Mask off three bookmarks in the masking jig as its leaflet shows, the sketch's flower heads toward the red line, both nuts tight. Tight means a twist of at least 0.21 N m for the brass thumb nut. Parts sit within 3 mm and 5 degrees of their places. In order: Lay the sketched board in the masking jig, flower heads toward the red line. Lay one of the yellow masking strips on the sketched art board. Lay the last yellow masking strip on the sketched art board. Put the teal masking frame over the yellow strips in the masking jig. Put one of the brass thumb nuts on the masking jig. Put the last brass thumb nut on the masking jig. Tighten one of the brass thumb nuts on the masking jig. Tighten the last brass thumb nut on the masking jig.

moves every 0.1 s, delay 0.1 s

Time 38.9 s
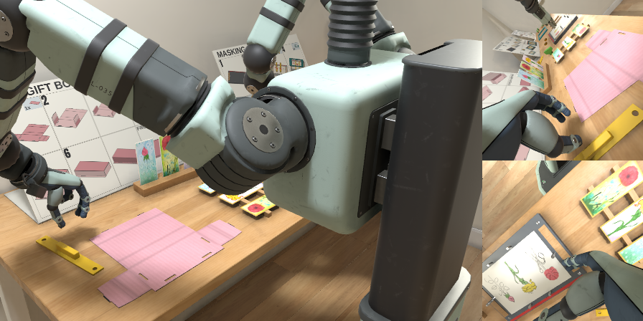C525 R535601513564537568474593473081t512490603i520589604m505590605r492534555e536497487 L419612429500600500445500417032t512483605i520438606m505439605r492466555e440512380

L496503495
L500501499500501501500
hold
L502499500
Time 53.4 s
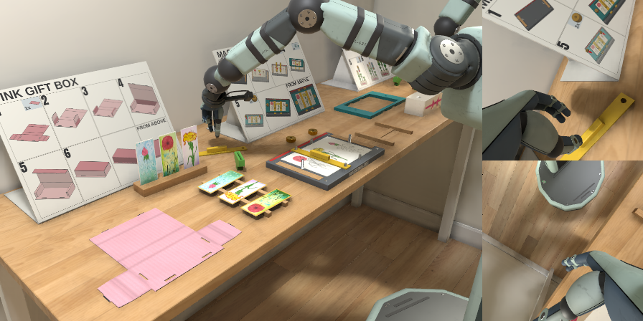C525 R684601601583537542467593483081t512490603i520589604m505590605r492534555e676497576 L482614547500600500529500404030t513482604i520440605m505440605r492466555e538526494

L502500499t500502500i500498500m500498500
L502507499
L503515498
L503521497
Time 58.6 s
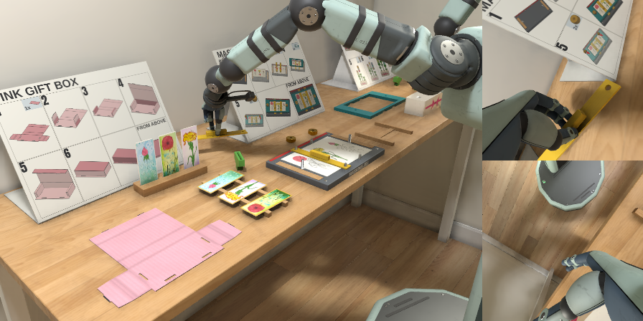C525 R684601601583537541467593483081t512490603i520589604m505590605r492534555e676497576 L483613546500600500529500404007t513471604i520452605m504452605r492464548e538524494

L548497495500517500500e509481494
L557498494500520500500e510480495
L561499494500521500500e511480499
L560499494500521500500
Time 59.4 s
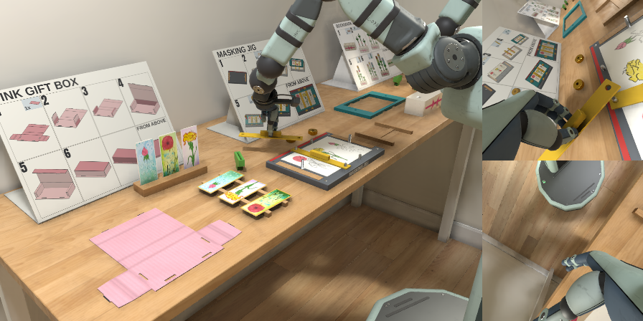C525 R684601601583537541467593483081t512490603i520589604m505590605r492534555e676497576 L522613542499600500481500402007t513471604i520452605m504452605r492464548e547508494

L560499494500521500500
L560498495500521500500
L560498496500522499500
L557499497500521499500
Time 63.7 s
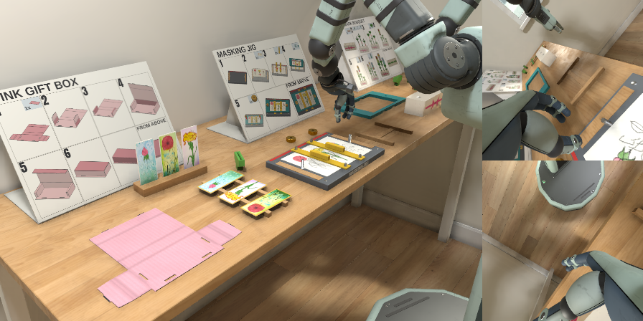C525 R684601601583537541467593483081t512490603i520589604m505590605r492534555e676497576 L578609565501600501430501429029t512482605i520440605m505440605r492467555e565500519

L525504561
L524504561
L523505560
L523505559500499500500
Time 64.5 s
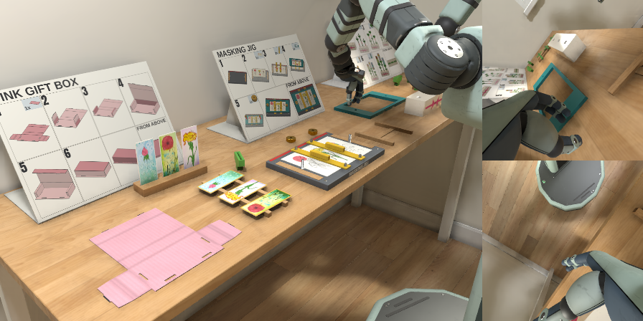C525 R684601601583538542466593483081t512490603i520589604m505590605r492534555e676497576 L597613613500600499431500427029t512482605i520440605m505440605r492467555e580519547

L513502532
L509501521
L504500510
hold
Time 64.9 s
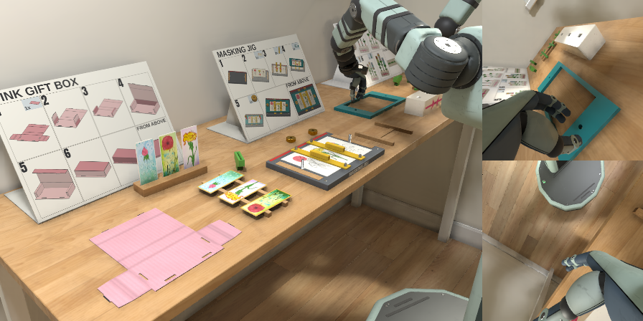C525 R684601601583538541466593483081t512490603i520589604m505590605r492534555e676497576 L604614630500600500431500427029t512482605i520440605m505440605r492467555e585530553

hold
hold
hold
L499499499
L498499498
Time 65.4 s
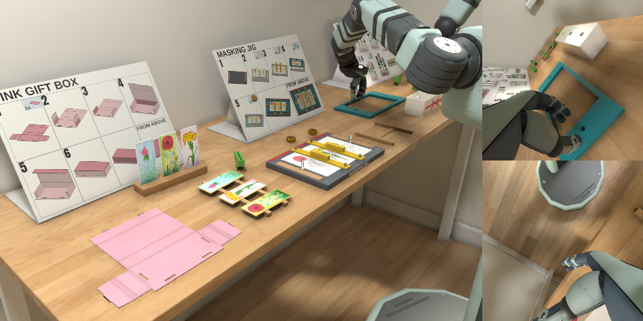C525 R684601601583538541466593483081t512490603i520589604m505590605r492534555e676497576 L604614631500600500431500427029t512482605i520440605m505440605r492467555e585531554

L498500498
hold
hold
hold
L501507501t500503500i500497500m500496500
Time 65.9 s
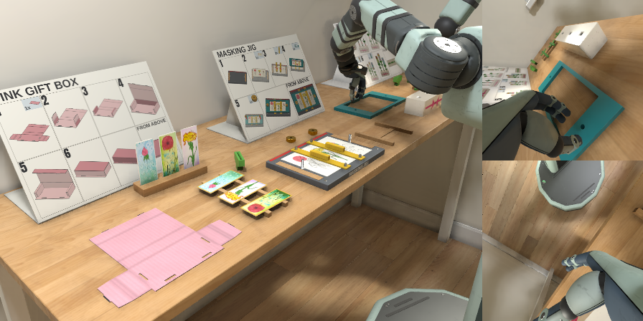C525 R684601601583538541466593483081t512490603i520589604m505590605r492534555e676497576 L604615631500600500431500427029t512482605i520440605m505440605r492467555e585531554

L502515503t500507500i500493500m500493500
L502522502t500510500i500490500m500490500
L502523502t500511500i500489500m500489500
L501522500t500512500i500489500m500489500
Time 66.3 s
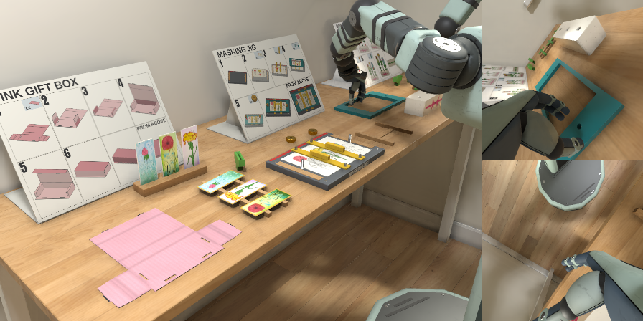C525 R684601601583538541466593483081t512490603i520589604m505590605r492534555e676497576 L604620632500600500431500427041t512487605i520433605m506433605r492467555e585536555

L501519499t500510500i500490500m500490500
L501511498
L501504498
hold
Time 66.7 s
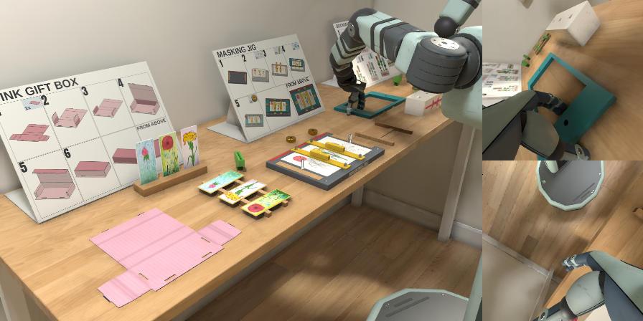C525 R684601601583538541466593483081t512490603i520589604m505590605r492534555e676497576 L605628633500600500431500427064t512499605i520422605m506422605r492467555e585542557

hold
Lt500499500i500502500m500502500
Lt500496500i500505500m500505500
Li500505500m500505500
Lt500496500i500505500m500505500
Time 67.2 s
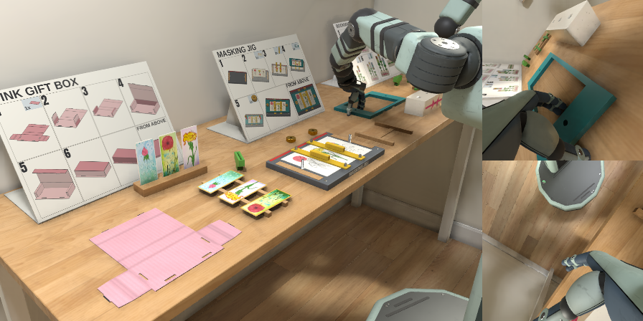C525 R684601601583538541466593483081t512490603i520589604m505590605r492534555e676497576 L605628633500600500431500427063t512499605i520423605m505423605r492467555e585542557

Lt500496500i500505500m500505500
Lt500496500i500505500m500505501
L500500499t500496500i500505500m500505501
Lt500496500i500505500m500505500
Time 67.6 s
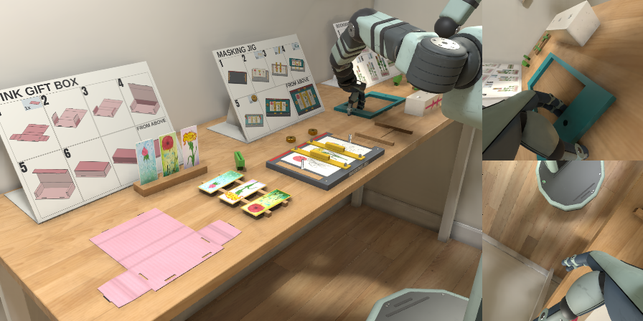C525 R684601601583538541466593483081t512490603i520589604m505590605r492534555e676497576 L605628633500600500431500427056t512496605i520428605m505427605r492467555e585542557

Lt500496500i500505500m500505500
Lt500496500i500505500m500505500
Lt500496500i500501500m500505500
Lt500496500m500505500
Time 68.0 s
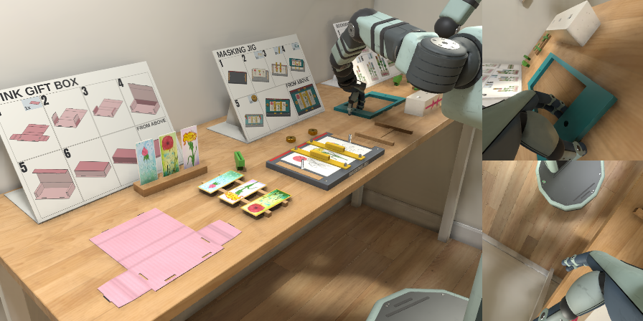C525 R684601601583538541466593483081t512490603i520589604m505590605r492534555e676497576 L605628633500600500431500427046t512492605i520434605m505432605r492467555e585542557

Lt500496500i500499500m500505500
Lt500495500m500501500
Lm500499500
Lt500499500i500501500m500501500
Lt501486498i499508499m500508498r500500499
Lt502473493i498514497m499515496r500500498
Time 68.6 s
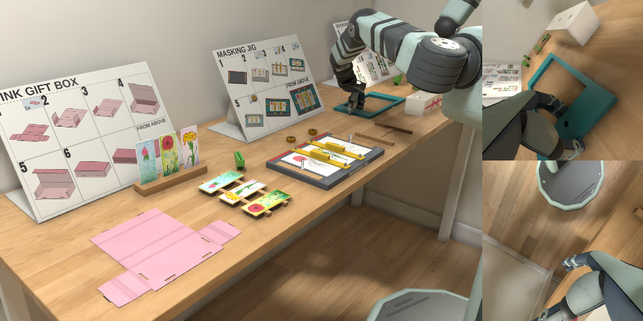C525 R684601601583538541466593483081t512490603i520589604m505590605r492534555e676497576 L605628633500600500431500427042t512489605i520433605m505434605r492467555e585542557

Lt504464488i498518496m499519494
Lr500500498
Lt504464487i499518496m500519493r500500498
Lr500500498
Lr500500498
hold
Lr500500498
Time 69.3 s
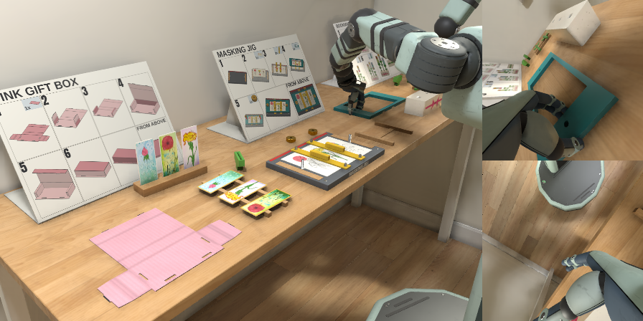C525 R684601601583538541466593483081t512490603i520589604m505590605r492534555e676497576 L604628633500600500431500427037t513486604i520436605m506436605r492466551e585542557

hold
L501499499
L501495499r500499498
L501489499
L501480499
L501473498
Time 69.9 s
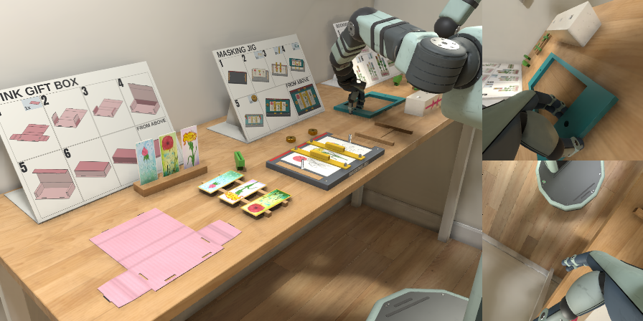C525 R684601601583538541466593483081t512490603i520589604m505590605r492534555e676497576 L605627633500600500431500427037t513486604i521436605m506436605r492466548e585541556

L500471499i498519495m498520493r500499499
L500474499
L500481499
L500487499
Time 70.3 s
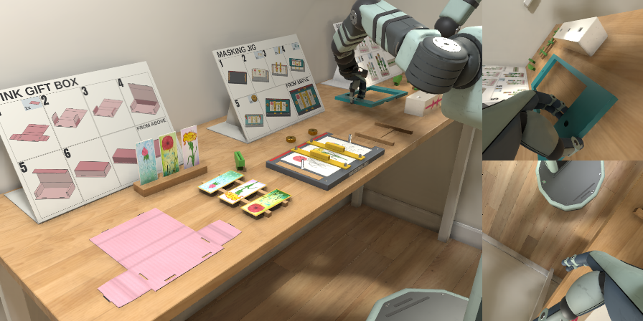C525 R684601601583538541466593483081t512490603i520589604m505590605r492534555e676497576 L605616633499600500431499427037t513485604i521436605m506436605r492465547e586533555

L500493499
L500496499501500499500
hold
hold
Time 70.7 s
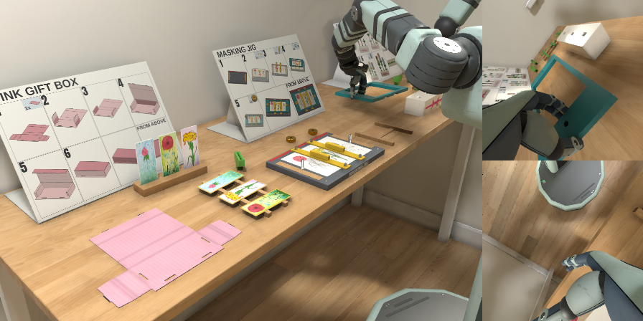C525 R684601601583538541466593483081t512490603i520589604m505590605r492534555e676497576 L605613633499600499431499427037t513485604i521436605m505436605r492465547e586531554

L493498486
L485498472
L479497459502500499500
L477498452
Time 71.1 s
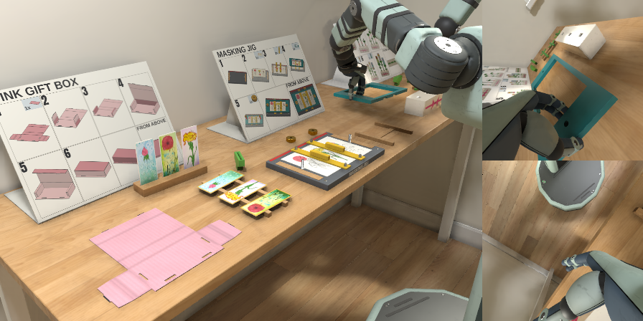C525 R684601601583538541466593483081t512490603i520589604m505590605r492534555e676497576 L602613628499600500431499427037t512485604i521436605m505436605r492465547e584527552

L475497449e478475477
L474497449501500499500e477478475
L475497450e479481475
L474497449e480484474
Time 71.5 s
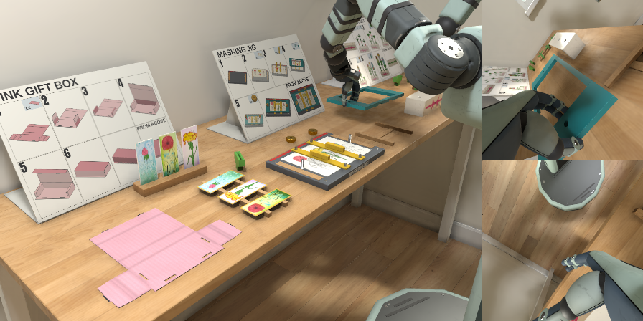C525 R684601601583538541466593483081t512490603i520589604m505590605r492534555e676497576 L591612608500600501431501427037t512485604i521436605m505436605r492465547e576515542

L474496449501500499500e480485473
L474496449e480487473
L475497449e480489472
L475498450
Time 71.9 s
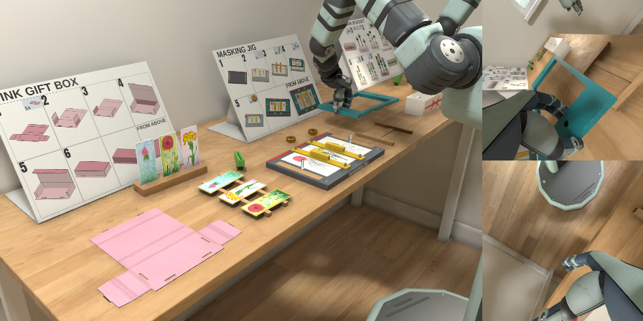C525 R684601601583538541466593483081t512490603i520589604m505590605r492534555e676497576 L581612590500600502432502427037t512485604i521436605m505436605r492465547e568508531

L475498450501500499500
L476498450
L476498449
L477497450501500499500
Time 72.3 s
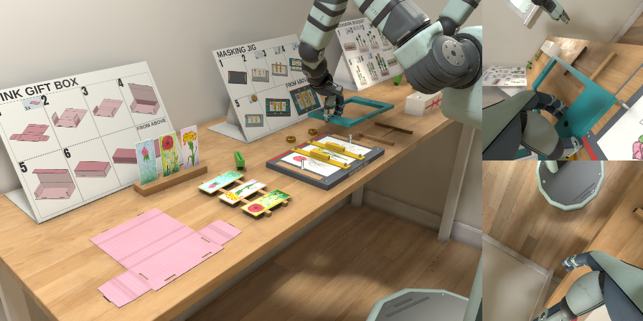C525 R684601601583537541467593483081t512490603i520589604m505590605r492534555e676497576 L569611566501600503432503427037t512485604i521436605m505436605r492465547e561504518

L477497451
L476497451
L475497450
L475497450501500499500
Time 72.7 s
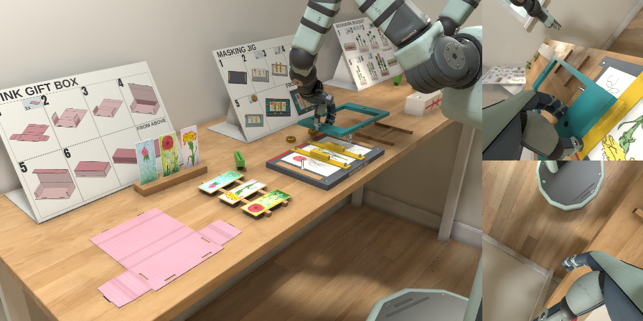C525 R684601601583537541467593483081t512490603i520589604m505590605r492534555e676497576 L559610546501600504432504427037t512485604i521436605m505436605r492465547e556502505

L475498450
L476497450
L476497449
L477498452501500499500e492508487
